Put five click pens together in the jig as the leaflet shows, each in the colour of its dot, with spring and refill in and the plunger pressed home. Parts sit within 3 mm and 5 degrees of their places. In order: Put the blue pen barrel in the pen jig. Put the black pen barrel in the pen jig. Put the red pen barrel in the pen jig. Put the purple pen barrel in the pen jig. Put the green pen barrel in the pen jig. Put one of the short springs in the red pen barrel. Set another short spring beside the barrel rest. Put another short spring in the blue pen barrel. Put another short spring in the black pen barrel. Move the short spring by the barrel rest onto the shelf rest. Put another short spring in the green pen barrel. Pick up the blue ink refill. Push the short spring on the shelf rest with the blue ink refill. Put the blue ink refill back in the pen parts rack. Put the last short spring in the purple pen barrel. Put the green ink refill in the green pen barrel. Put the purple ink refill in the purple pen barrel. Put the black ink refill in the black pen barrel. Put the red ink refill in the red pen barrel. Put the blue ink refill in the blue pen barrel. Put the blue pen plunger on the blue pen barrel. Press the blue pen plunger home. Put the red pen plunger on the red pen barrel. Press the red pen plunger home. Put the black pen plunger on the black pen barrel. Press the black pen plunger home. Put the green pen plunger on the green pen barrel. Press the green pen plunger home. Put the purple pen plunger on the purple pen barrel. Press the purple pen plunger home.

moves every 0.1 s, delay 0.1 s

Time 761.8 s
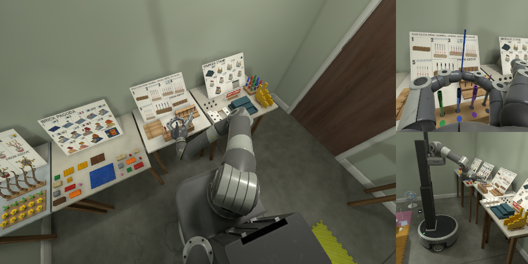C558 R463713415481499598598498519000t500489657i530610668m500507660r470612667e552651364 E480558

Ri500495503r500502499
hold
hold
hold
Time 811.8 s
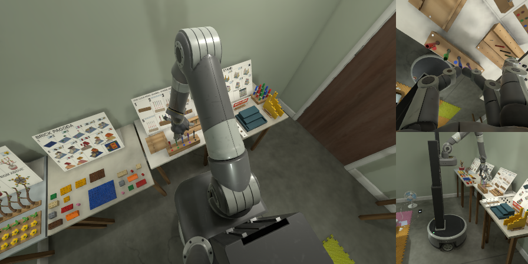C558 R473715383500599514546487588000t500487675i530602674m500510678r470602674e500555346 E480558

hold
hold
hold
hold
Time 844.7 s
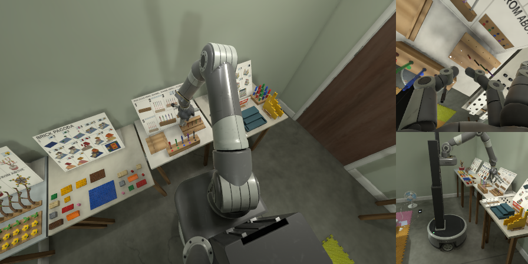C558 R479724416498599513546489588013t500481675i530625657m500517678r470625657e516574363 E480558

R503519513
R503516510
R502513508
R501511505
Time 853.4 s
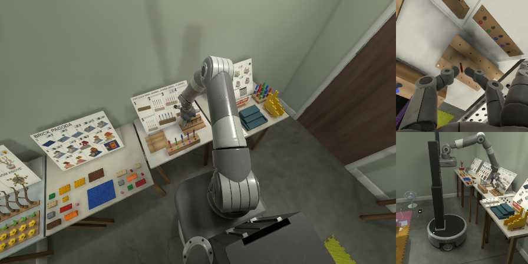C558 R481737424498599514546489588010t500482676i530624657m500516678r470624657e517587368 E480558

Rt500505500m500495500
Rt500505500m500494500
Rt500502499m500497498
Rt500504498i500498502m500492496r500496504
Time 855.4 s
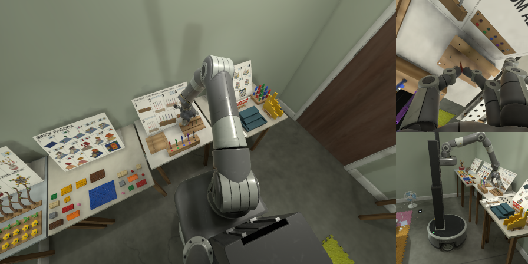C558 R481736424498599514546488588000t500487676i530602674m500511678r470600674e517585368 E480558

hold
hold
hold
hold
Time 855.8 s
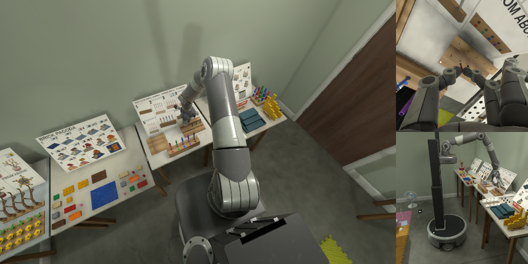C558 R481737424498599514546489588000t500487676i530602674m500511678r470600675e517587368 E480558

hold
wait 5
R499493497
R497487493
R496482491
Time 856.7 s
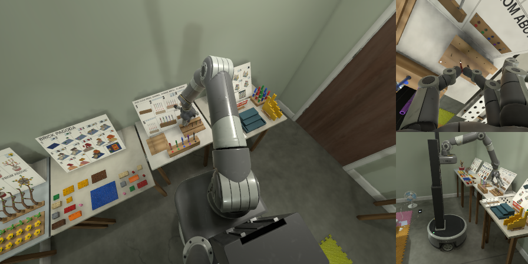C558 R481736424498599514546489588000t500487676i530602674m500511678r470600675e517586367 E480558

R495481490
R494480490
R493480488
R491480486
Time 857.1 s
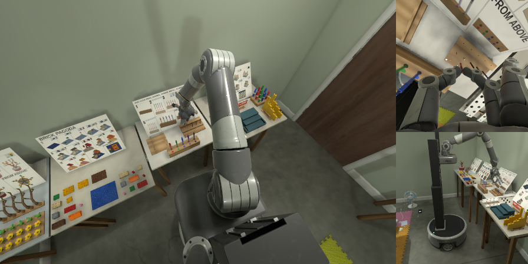C558 R479727419498599514546488588000t500487676i530602674m500511678r470600675e516578364 E480558

R490481484
R489483483
R489484481
R489484480
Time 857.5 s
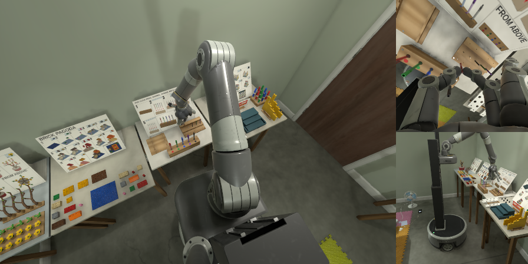C558 R474719413498599514546488588000t500487676i530602674m500511678r470600675e513569359 E480558

R489486479
R488489478499500499500
R489492478
R489494478
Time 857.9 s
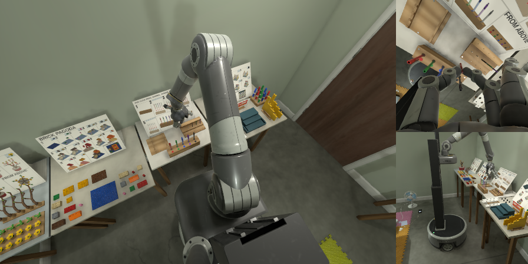C558 R469713403499599514546488588000t500487676i530602674m500511678r470600675e509562354 E480558

R489495478e492491491
R487495478e491491490
R487496477e489492489
R487496477e488492489
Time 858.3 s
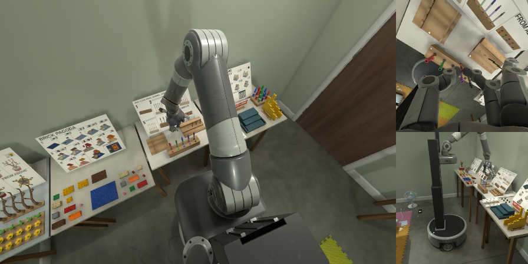C558 R464710394499599514546488588000t500487676i530602674m500511678r470600675e504557349 E480558

R487496477e487492489
R488498478e487493489
R489499479e488495490
R488501480e487497491
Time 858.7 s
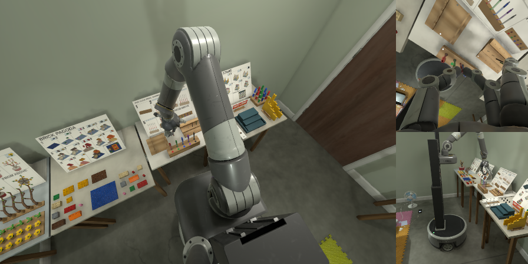C558 R459709385499599514546488588000t500487676i530602674m500511678r470600675e498554344 E480558

R489503481e486498492
R491503484e488499493
R494502487e491499494
R496501490e494499495
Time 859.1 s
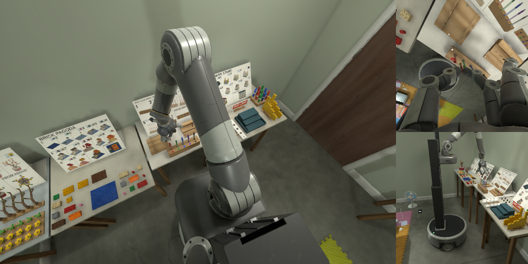C558 R454710375499599514546488588000t500487676i530602674m500511678r470600675e493553340 E480558

R496501492e495499497
Re497500499
hold
R500500500
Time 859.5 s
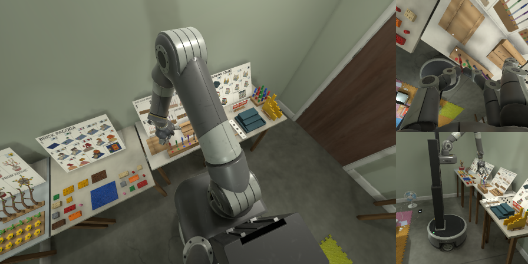C557 R453710372499599514546488588000t500487676i530602674m500511678r470600675e490552339 E480558

hold
hold
hold
hold
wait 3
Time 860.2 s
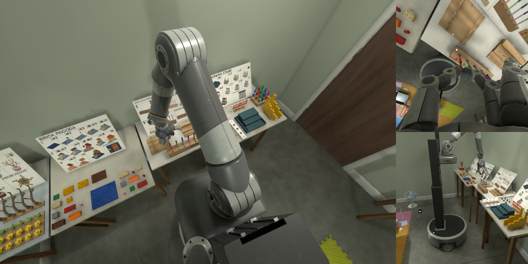C558 R452710372499599514546488588000t500487676i530602674m500511678r470600675e490552339 E480558

R500502500
R501504500
R501505501
R500505501
R500504500
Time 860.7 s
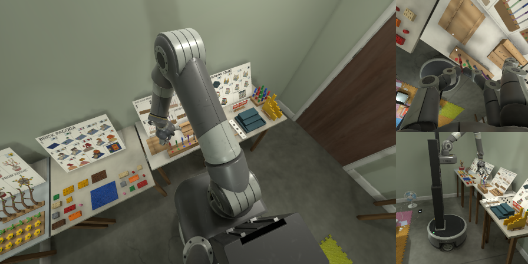C558 R453712372499599513546489588000t500487676i530602674m500511678r470600675e489553339 E480558

R500503500
hold
hold
hold
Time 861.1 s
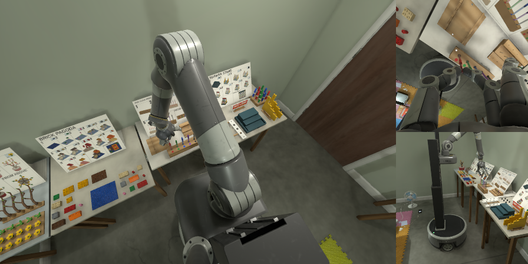C558 R452713372499599514546488588000t500487676i530602674m500511678r470600675e489554340 E480558

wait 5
R500501500
R500503500e501504500
R500505500e501506500
R500504500e501504500
Re500501500
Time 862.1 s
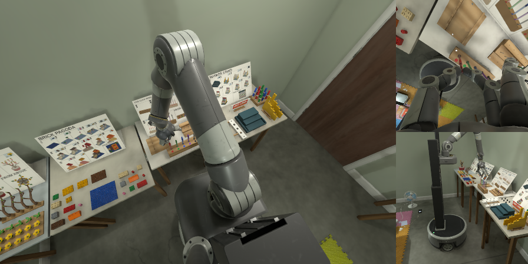C558 R452713372499599513546489588000t500487676i530602674m500511678r470600675e489554340 E480558

hold
hold
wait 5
R501501500
R501506500e500506500
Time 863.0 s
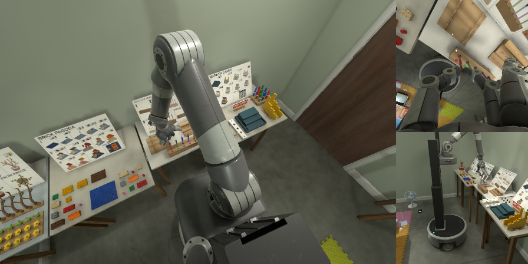C558 R452713372499599514546488588000t500487676i530602674m500511678r470600675e489554340 E480558

R500513500e500513499
R500516500e501516499
R500511500e501512499
R500505500e500505500
